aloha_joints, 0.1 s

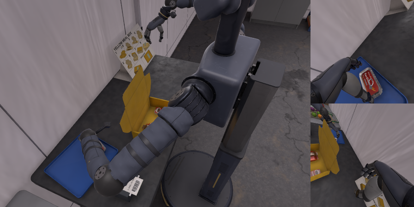R joints 128 67 -124 110 -69 52 172, 501 -260 1151, -5 2 -100, 72 70 -2, 45, tips 15 17 124, 21 77 125, 4 77 125, -12 77 121, -28 79 109. L joints 41 65 -70 93 64 -29 16, 523 336 843, -3 -9 -100, -95 30 0, 96, tips 15 10 124, 21 -104 125, 4 -104 125, -12 -105 121, -28 -101 104. Torso joints 780. Base. Camera -77 636 1759, 38 -56 -73, -85 -53 -3
[0.716, 1.137, -1.216, 1.615, 1.123, -0.512, 0.273, 1.00, 0.015, 0.010, 0.124, 0.021, -0.104, 0.125, 0.004, -0.104, 0.125, -0.012, -0.105, 0.121, -0.028, -0.101, 0.104, 2.227, 1.175, -2.159, 1.918, -1.209, 0.901, 3.005, 0.47, 0.015, 0.017, 0.124, 0.021, 0.077, 0.125, 0.004, 0.077, 0.125, -0.012, 0.077, 0.121, -0.028, 0.079, 0.109, 0.780, 0.000, 0.000, 0.000]

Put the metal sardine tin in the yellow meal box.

[0.697, 1.118, -1.214, 1.595, 1.085, -0.498, 0.307, 1.00, 0.017, 0.026, 0.116, 0.021, -0.118, 0.116, 0.004, -0.118, 0.118, -0.012, -0.119, 0.114, -0.029, -0.115, 0.094, 2.228, 1.175, -2.159, 1.918, -1.209, 0.901, 3.005, 0.46, 0.016, 0.018, 0.124, 0.021, 0.077, 0.125, 0.004, 0.076, 0.125, -0.012, 0.077, 0.121, -0.028, 0.079, 0.109, 0.780, 0.000, 0.000, 0.000]
